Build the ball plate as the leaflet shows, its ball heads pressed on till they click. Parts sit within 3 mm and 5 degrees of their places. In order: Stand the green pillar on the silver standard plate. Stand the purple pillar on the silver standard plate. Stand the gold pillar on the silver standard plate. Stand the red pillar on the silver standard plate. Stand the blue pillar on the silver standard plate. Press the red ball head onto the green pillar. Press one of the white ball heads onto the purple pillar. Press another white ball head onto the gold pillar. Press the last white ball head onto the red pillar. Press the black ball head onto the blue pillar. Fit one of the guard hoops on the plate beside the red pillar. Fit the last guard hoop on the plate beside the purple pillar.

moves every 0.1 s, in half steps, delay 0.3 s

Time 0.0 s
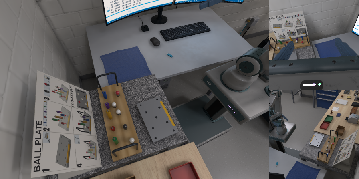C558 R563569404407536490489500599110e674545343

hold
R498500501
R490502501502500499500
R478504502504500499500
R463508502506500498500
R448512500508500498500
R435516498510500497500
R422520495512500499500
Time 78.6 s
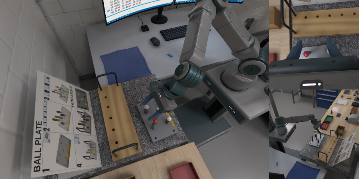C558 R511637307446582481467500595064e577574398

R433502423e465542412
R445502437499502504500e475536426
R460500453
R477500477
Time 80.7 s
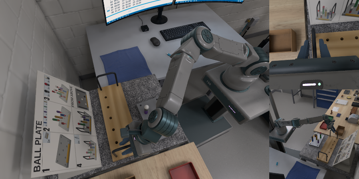C558 R490646277443580482469500595026e564591365

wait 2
R501486502
R501472502
R500454500
R506446500
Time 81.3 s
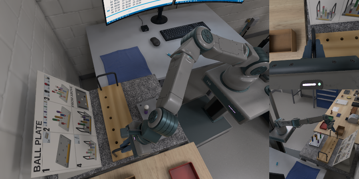C558 R490645277443580482469500595009e564591365

R532460512
R561482526500498500500e516464548
R582494533e519460561
R593496534500496500500e525454559
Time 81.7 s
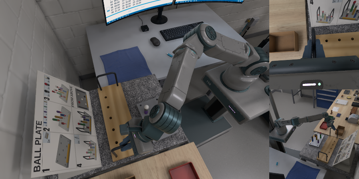C558 R493636277443580482469500595009e567586366

R597496535e530452556
R596498537499496498500
R596498537
R595498535500496500500
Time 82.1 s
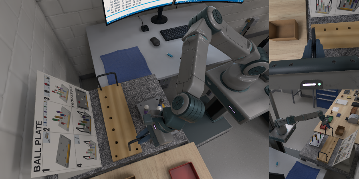C558 R512635284443580480467500594009e572577379

R595496534e541460541
R588500533501498498500
R565512525501498498500
R539522514
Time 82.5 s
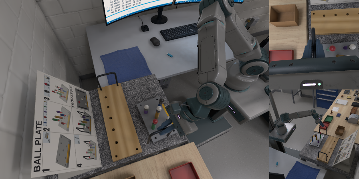C558 R532634292443579478465501594009e581567389

R516518506
R505508503
hold
hold
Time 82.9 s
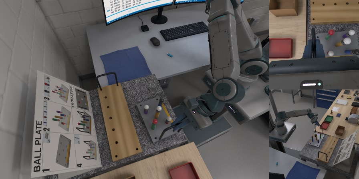C558 R541637295444580478464500593009e584564391

R487504504
R476510509
R474512511
R484510509
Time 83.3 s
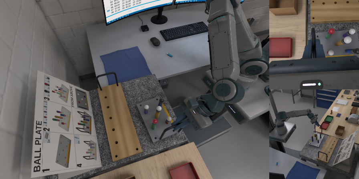C558 R541638296444580478464500593009e584564392

R493510504
R496510501
R500514500
R502518499e490512501
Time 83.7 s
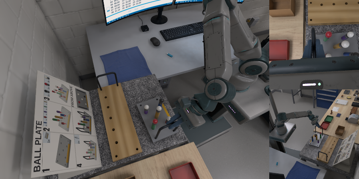C558 R537640298444580478464500593009e582566393

R502522499
R500524500
R500516500
hold
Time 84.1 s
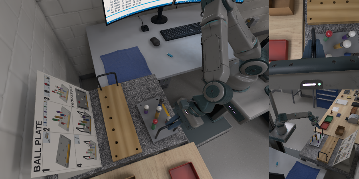C558 R537644297444580478464500593009e581568392

hold
R500506500500498500517
hold
hold
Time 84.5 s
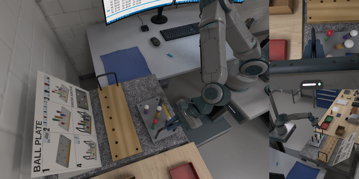C558 R537646297444580478464500593009e580569392

hold
R501484502
R500458500
R495434505
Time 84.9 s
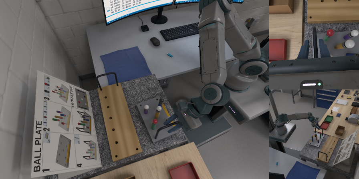C558 R537647297445580478463500593026e580569392

R485418515e525480524
R467424530500502500538e518492534
R443448547
R428478560500502500500
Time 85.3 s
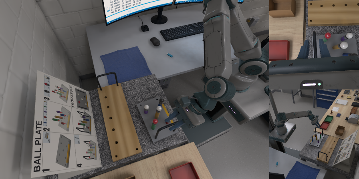C558 R536634299444580478463500593026e584565395

R423500567
R424510569500502500500e490530544
R423512567500504500500e487534541
R421512566
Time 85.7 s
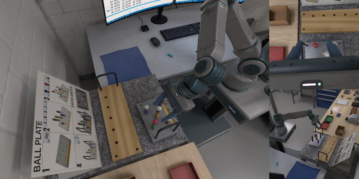C558 R522628311444580478464500593064e585567404

R423512567500502500500
R424512569500502500500
R423512567500502500500
R421512568e482540524
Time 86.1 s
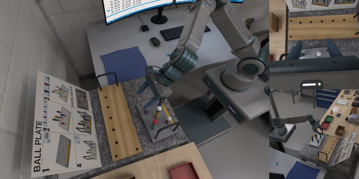C558 R506630325444580479466501594064e583574413

R423512567500502500500e481542522
R423512567e482540516
R423512565501504502500e482538509
R423512565
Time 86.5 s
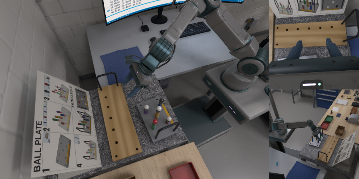C558 R489633340445581480467501594064e580582418

R425512565
R435512558500502500500
R450510545
R469504530
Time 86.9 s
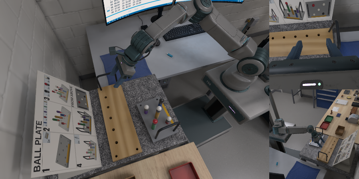C558 R473636354444581481468500595064e575591419

R485502515
R497500503
hold
hold
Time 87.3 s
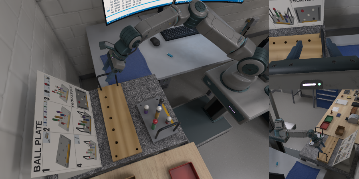C558 R466637361444581481469501595064e573595419

hold
R486514516500500500462
R473532530
R477544527
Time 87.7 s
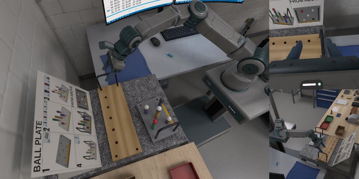C558 R466637361444581481469500595064e573595418

R489542512
R497524503
hold
hold
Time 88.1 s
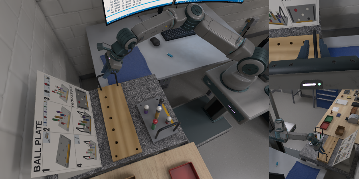C558 R462645366444581481469500595026e571600419

R502500499500500500474
R500500500
hold
hold
